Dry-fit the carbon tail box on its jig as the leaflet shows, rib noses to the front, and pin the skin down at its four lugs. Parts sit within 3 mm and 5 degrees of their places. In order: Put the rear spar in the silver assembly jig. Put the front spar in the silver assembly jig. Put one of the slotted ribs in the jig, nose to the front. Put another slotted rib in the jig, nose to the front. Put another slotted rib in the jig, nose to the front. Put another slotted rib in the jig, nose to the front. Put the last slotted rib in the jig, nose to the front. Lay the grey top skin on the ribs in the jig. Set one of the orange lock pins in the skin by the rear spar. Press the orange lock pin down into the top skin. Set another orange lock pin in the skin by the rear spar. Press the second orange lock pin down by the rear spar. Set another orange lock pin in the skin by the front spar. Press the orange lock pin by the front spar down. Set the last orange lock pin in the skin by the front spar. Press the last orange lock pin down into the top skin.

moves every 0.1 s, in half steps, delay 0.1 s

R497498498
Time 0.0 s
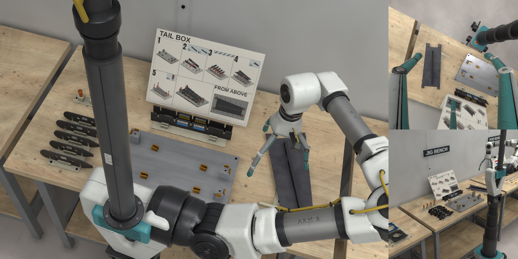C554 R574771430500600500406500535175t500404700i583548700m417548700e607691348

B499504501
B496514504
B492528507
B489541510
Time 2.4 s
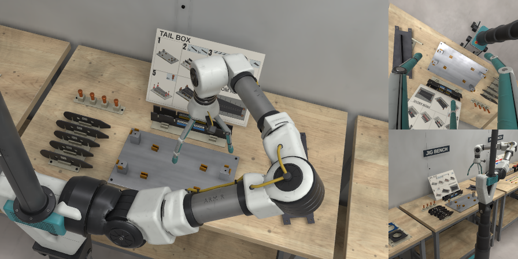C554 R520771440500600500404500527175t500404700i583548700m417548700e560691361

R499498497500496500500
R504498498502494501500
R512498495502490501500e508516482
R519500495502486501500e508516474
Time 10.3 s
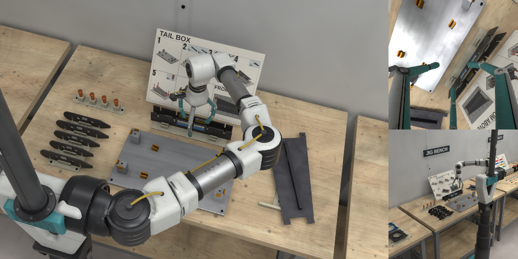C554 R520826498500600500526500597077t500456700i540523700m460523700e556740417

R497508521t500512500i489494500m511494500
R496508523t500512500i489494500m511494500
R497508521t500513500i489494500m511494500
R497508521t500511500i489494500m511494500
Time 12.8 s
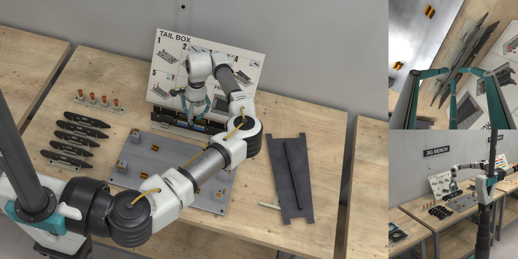C554 R520839512500600500526500596028t500480699i517510700m483510700e547747429

R498540492
R497530494
R496516495502498501500
hold
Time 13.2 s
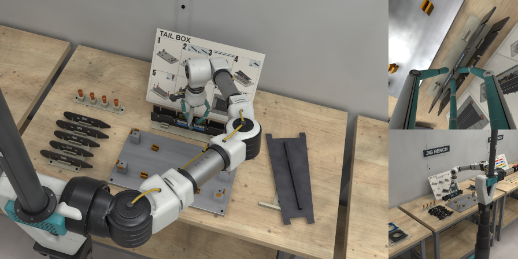C554 R520845511500600500526500597028t500480699i517510700m483510700e547750429

hold
R498498496500500500500
hold
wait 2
Rt500513500i494496500m506496500
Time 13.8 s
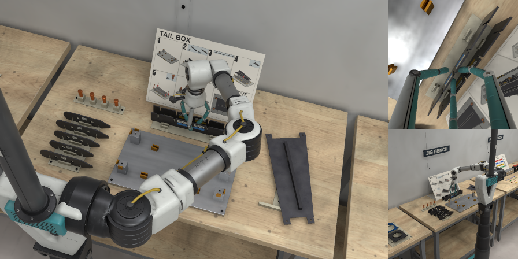C554 R519846511500600500526500597028t500480699i517510700m483510700e547750429

hold
Rt500513499
hold
Rt500507498i498499499
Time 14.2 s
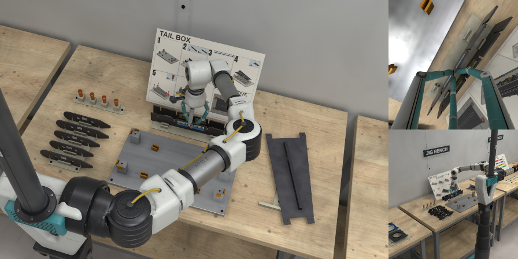C554 R519846511500600500526500597011t500493699i512508700m488508700e547750429

Rt500508498i498497499m502498499
Rt500510497i497496498m503496498
Rt500510497i497494498m503495498
Rt500510496i496492497m503493497
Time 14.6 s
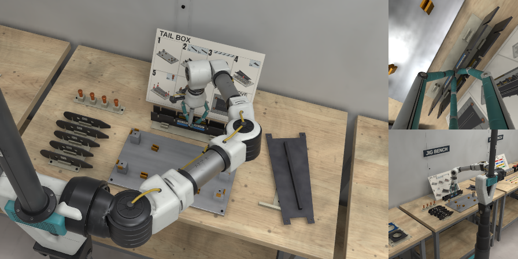C554 R520846511500600500526500597009t500496699i512509700m488509700e547750429

Ri496490498m504491498
hold
hold
R498484499
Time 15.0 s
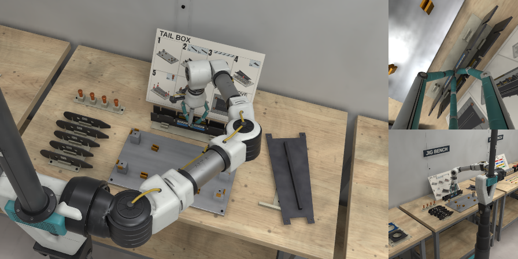C554 R519846511500600500526500597009t500495699i512507700m489508700e547750429

R498470499
R498448499
R496428495
R492404486
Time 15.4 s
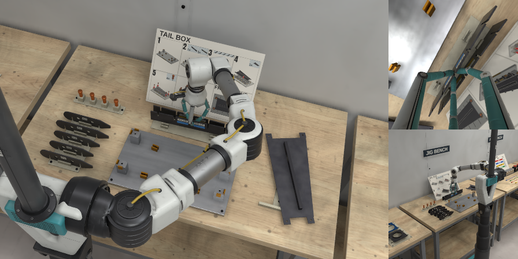C554 R520840511500600501526500597009t500495699i512507700m489508700e548747428

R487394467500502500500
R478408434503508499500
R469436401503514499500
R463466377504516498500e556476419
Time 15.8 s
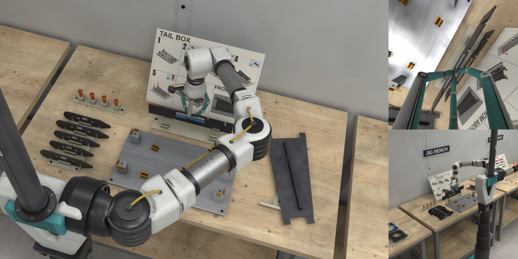C554 R516825501500600502530498595009t500495699i512507700m489508700e554740421

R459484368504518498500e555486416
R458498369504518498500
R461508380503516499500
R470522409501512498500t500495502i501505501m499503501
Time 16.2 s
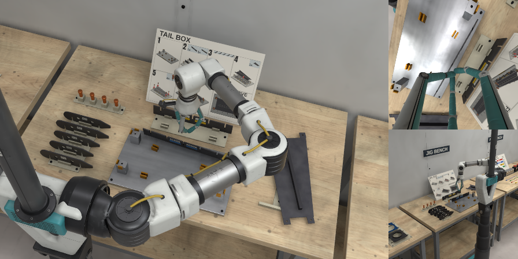C554 R511824483502600505538495592004t500503696i511501699m490502699e561738409

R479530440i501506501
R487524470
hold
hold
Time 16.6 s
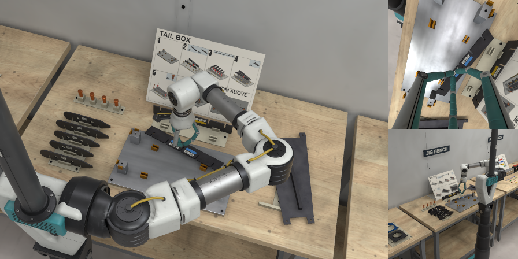C554 R509828476503600505541494591007t500496699i511506700m489506700e563740406

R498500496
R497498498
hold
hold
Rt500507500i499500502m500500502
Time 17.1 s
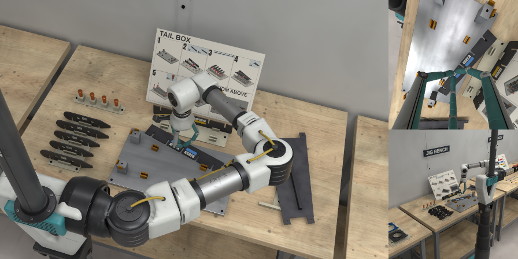C554 R509829476503600505541495591007t500496699i511506700m489506700e563740406

Rt500528500i494499507m505497504
Rt500557490i490499510m504497511
Rt500567478i488500509m510494509
Rt500550475i488498504m509494505
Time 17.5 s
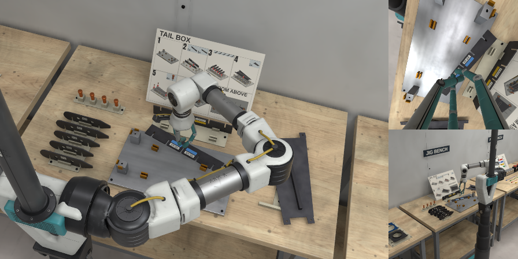C554 R509829476503600505541495591035t500554690i504507711m492504711e563740406

Rt500528480i492498501m507495501
Rt500508493m503499500
Rt500495504i503500500m499503500
Rt500475517i501496486m503501487
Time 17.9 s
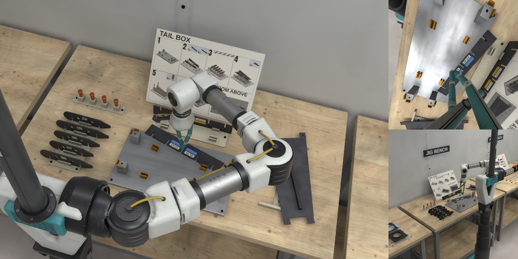C554 R509829476503600505541495591047t500578674i499509713m497498712e563740406

Rt500447525i503495463m500503462
Rt500433522i512500444m489510445
Rt500454509i513502455m485513457
Ri508503475m489511480
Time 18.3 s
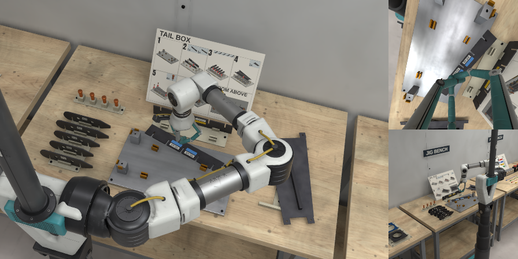C554 R509829476503600505541495591014t500517698i510505660m489502659e563740406

Rt500491500i504503493m496506493
Rt500493500i503501494m497502494
Ri502501494
R499502497506498497500i500500495
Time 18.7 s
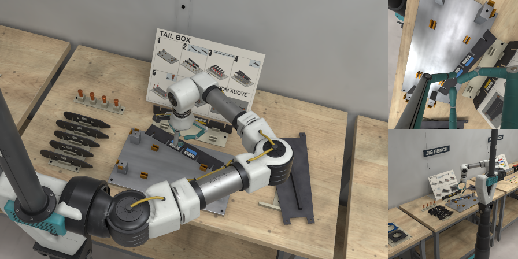C554 R509829476503600505541495591009t500501699i514508648m486507647e563740406

R500510496515498495500
R501524491529494489500
R504538486544492484500
R505552484558488480500
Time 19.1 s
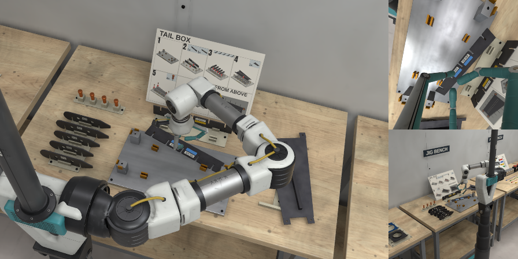C554 R510832476507598517538481591009t500500700i514508646m486507646e565741402

R506560482566488478500
R503560483568486479500
R502558485566486478500
R500548488557488482500
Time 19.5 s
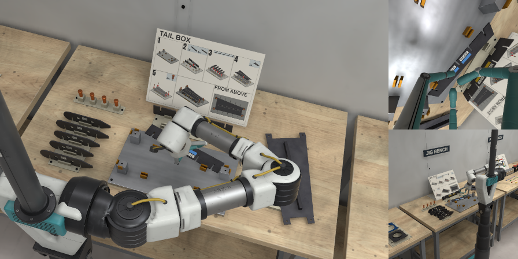C554 R512842476517585550527447580009t500500700i514508646m486507646e568748392

R498538492547490486500
R499522495533494491500
hold
hold
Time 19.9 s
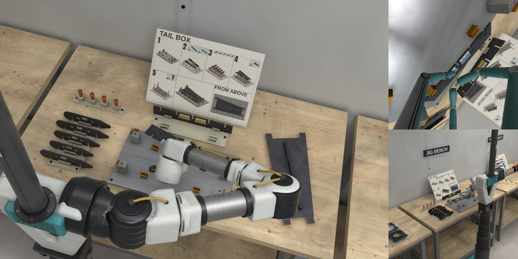C554 R513846476519571567520430569009t500500700i514508646m486507646e568754388

hold
hold
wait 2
Re503504488
R496498500e502520476
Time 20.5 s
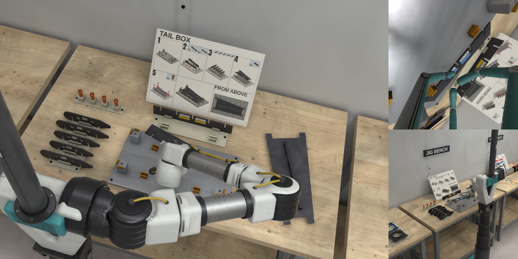C554 R513846476519571568520429568009t500500700i514508646m486507646e568755388

Re502534464
Re504538456
Re501542454
Re501540454
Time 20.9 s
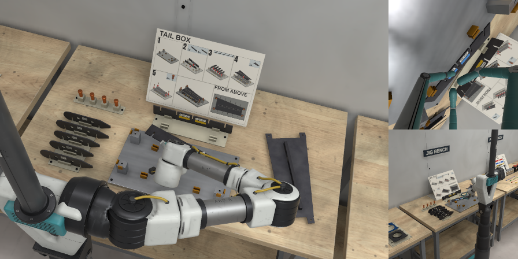C554 R512846476519571568520429568009t500500700i514508646m486507646e568761383

Re500538456
Re497538457
Re495540456
Re494538458
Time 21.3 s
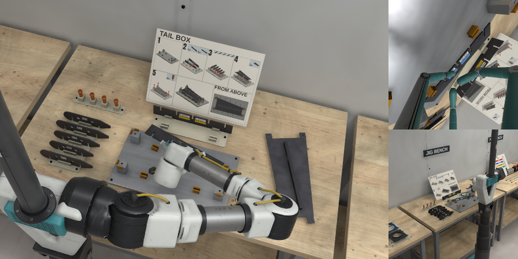C554 R512846476519571568520429568009t500500700i514508646m486507646e568767378

Re494538458
Re492538458
Re491538460
Re489540459
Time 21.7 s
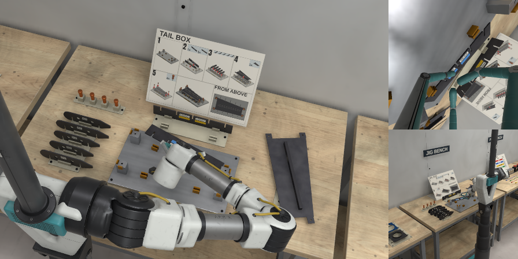C554 R512846476519571568520429568009t500500700i514508646m486507646e566774372

Re486540460
Re485542459
Re482542459
R498498499501500498500e480544458
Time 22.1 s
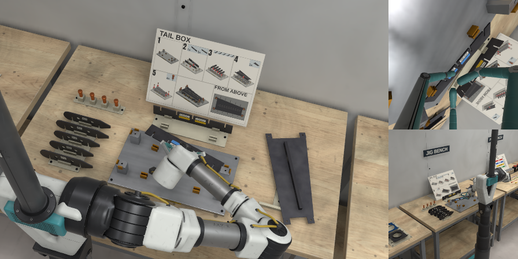C554 R512846476519571568520429568009t500500700i514508646m486507646e563782367

R498504499e484534468
R497514501e486528476
R494520503501498498500e476544470
R497522505e460564454
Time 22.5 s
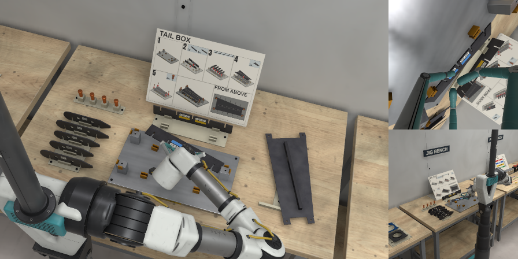C554 R512847476519571568519429568009t500500700i514508646m486507646e560788363

R500520507e471546467
R504516509e494508494
R506508517e507488516
R506504522e508486518
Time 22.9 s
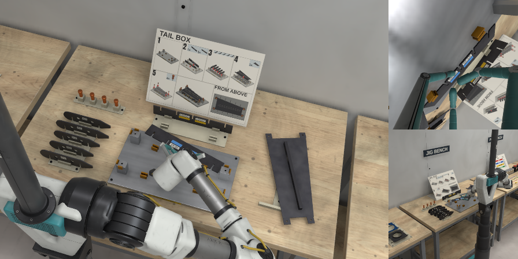C554 R513851477519570568519429568009t500500700i514508646m486507646e557793361

R505500524
R505498524
R504498525
R504498525
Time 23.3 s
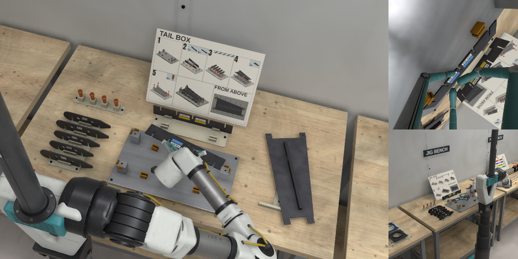C554 R514851481519570568519429568009t500500700i514508646m486507646e557793363

R506498526
R506498526
R504498525
R504498525e502494520
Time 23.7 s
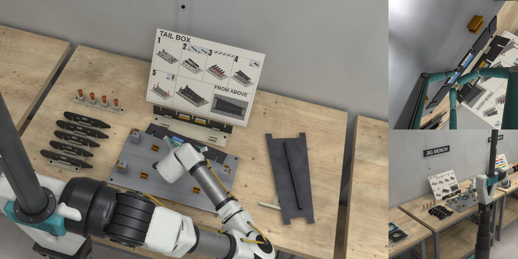C554 R515851486519570568519429568009t500500699i514508646m486507646e556794366

R502498517t500501500e504492516
R501496510
Rt500500501
hold
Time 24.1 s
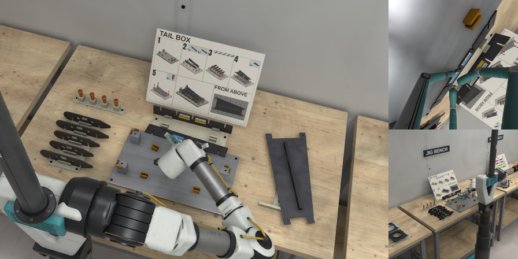C554 R516851489519570568519429568009t500501699i514508646m486507646e556794368

hold
Rt500500499
hold
R497498501
R499498502
R498498503498502499500
R498498503
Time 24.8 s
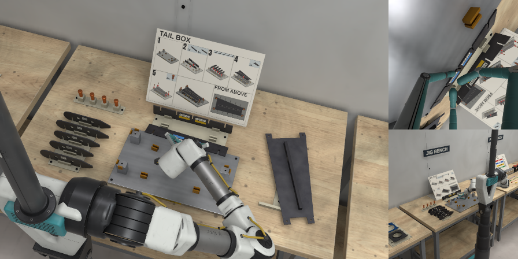C554 R516851489519571568519429568009t500500699i514508646m486507646e556794369

R497498505
R500498504
R500498504
R500496504
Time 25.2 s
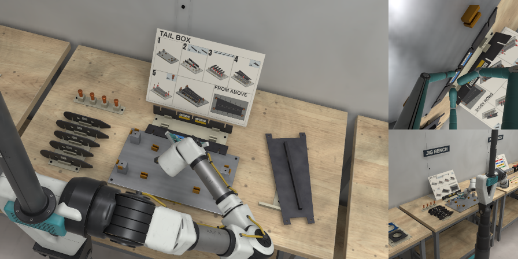C554 R516851490520571568519429568009t500500699i514508646m486507646e556794370

R500496504
R500498504
R500498504
R500498504
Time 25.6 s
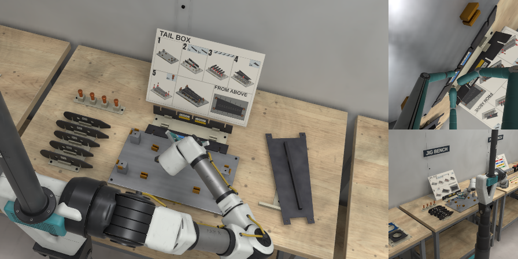C554 R517851491520571568519429568009t500500699i514508646m486507646e556794370

R499498506
R498498499t500501501
hold
hold
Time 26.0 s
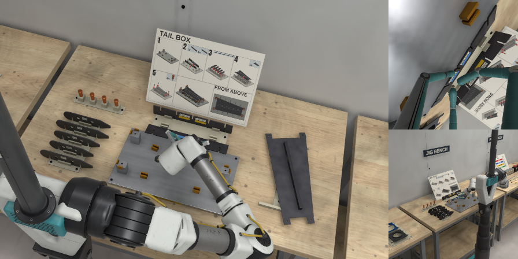C554 R517851491520571568519429568009t500500700i514508646m486507646e556794370

hold
Rt500501499
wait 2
R500494504488500505500
R499490509474500508500
R500488512472500509500
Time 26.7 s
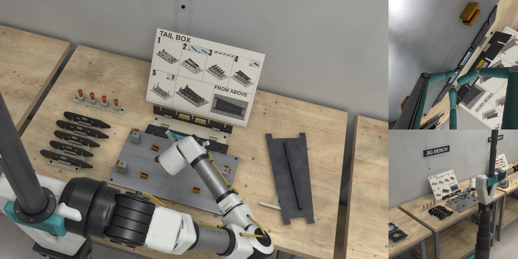C554 R517851491519575564520433572009t500500700i514508646m486507646e556794372

R498486511477500508500
R499484509478500506500
R500480512478500506500
R501476514473500507500
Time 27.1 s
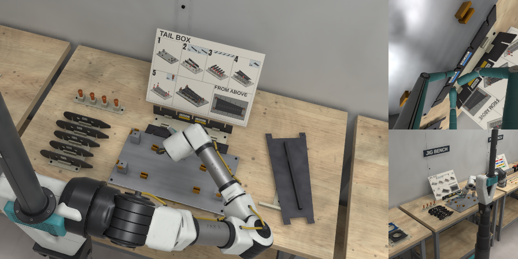C554 R517850491516582555523443579009t500499700i514508646m486507646e556793379

R502476517470500508500t500503499
R502474520470500508500
R503476523470500508500
R503476523467500509500t500504499
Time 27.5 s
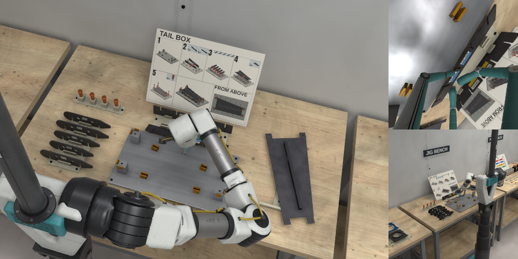C554 R517847493512590541525457587009t500499700i514508646m486507646e554791389

R504478525464500510500
R505480528464500510500
R505482531464500510500
R505484531464500510500
